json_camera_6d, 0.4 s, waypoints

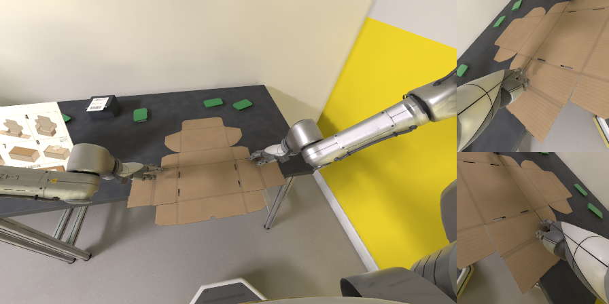R 167 83 706, 11 83 55, -62 -38 69, 39, tips 30 105 101, 29 155 104, 4 166 109, -19 152 111. L -311 142 652, -3 84 54, -33 50 -80, 40, tips 30 -105 101, 29 -155 104, 5 -166 110, -18 -153 109. Base. Camera 1450, 0 -67 -75
{"right": {"position": [0.167, 0.083, 0.706], "rotation": [-0.779, 0.417, -0.469, -0.618, -0.381, 0.688], "gripper": 0.039, "thumb": [0.030, 0.105, 0.101], "index": [0.029, 0.155, 0.104], "middle": [0.004, 0.166, 0.109], "ring": [-0.019, 0.152, 0.111]}, "left": {"position": [-0.311, 0.142, 0.652], "rotation": [0.944, 0.204, -0.259, -0.328, 0.503, -0.800], "gripper": 0.040, "thumb": [0.030, -0.105, 0.101], "index": [0.029, -0.155, 0.104], "middle": [0.005, -0.166, 0.110], "ring": [-0.018, -0.153, 0.109]}, "base": [0.000, 0.000, 0.000]}

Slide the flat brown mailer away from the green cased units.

{"right": {"position": [0.177, 0.068, 0.701], "rotation": [-0.777, 0.418, -0.471, -0.619, -0.372, 0.691], "gripper": 0.038, "thumb": [0.030, 0.105, 0.101], "index": [0.029, 0.155, 0.105], "middle": [0.004, 0.162, 0.114], "ring": [-0.019, 0.153, 0.109]}, "left": {"position": [-0.305, 0.132, 0.640], "rotation": [0.941, 0.207, -0.266, -0.336, 0.495, -0.802], "gripper": 0.038, "thumb": [0.030, -0.105, 0.101], "index": [0.029, -0.156, 0.104], "middle": [0.007, -0.163, 0.113], "ring": [-0.019, -0.156, 0.105]}, "base": [0.000, 0.000, 0.000]}
